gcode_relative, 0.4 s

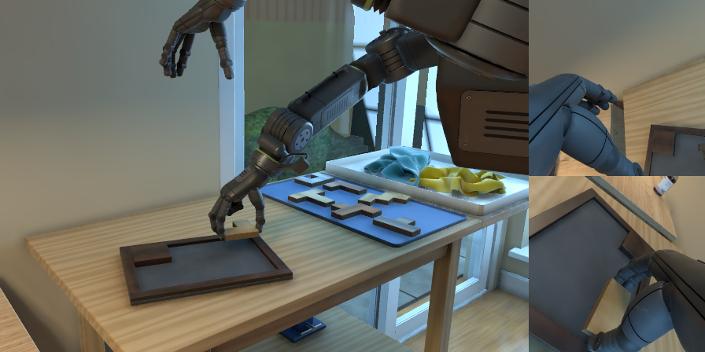R 486 -94 856, 0 0 -100, 67 74 0, 58, tips 13 5 105, 20 76 105, 5 76 105, -9 35 47, -18 35 43. L 513 -24 1144, 0 0 -100, -100 0 0, 81, tips 13 10 103, 18 -89 104, 3 -90 105, -11 -90 102, -24 -88 86. Base. Camera 44 646 1204, 45 -85 -27, -88 -47 1

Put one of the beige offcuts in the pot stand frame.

T1 G91 G1 X-2.2 Y2.1 Z-13.9 A-2.1 B3.0 C-0.6 S43.5
